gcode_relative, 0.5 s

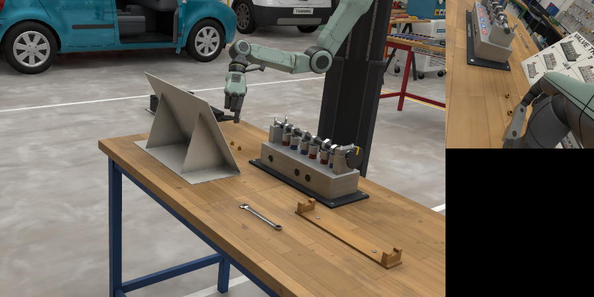R 464 -425 959, 0 -1 -100, 99 12 0, 43, tips 19 13 149, 19 97 150, 8 52 80, -13 49 72. Base. Camera 2387 -59 1549, -92 -20 -35, -23 97 7

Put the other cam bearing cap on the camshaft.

G91 G1 X56.4 Y55.8 Z62.1 A0.3 B0.1 C-18.6 S28.3
M100 (middle) 0.0 1.4 -3.3
M100 (ring) 0.0 0.9 -2.9
